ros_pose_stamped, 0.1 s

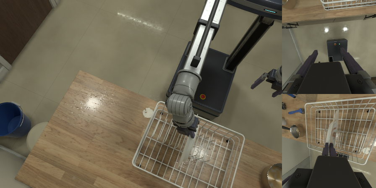R 792 -55 1172, 4 38 -92, -1 -93 -38, 3. L 485 169 1155, -1 0 -100, 0 -100 0, 80. Camera 1030 -167 2047, -33 -14 -93, -40 92 1
right_pose: {position: {x: 0.7924, y: -0.0546, z: 1.1722}, orientation: {x: -0.981, y: 0.008, z: -0.021, w: 0.193}}
right_gripper: {position: 0.0033}
left_pose: {position: {x: 0.4849, y: 0.1691, z: 1.1547}, orientation: {x: 1.000, y: 0.000, z: -0.005, w: 0.001}}
left_gripper: {position: 0.0800}

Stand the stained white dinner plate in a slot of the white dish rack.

right_pose: {position: {x: 0.7922, y: -0.0543, z: 1.1738}, orientation: {x: -0.980, y: 0.008, z: -0.022, w: 0.199}}
right_gripper: {position: 0.0003}
left_pose: {position: {x: 0.4850, y: 0.1688, z: 1.1548}, orientation: {x: 1.000, y: 0.000, z: -0.004, w: 0.001}}
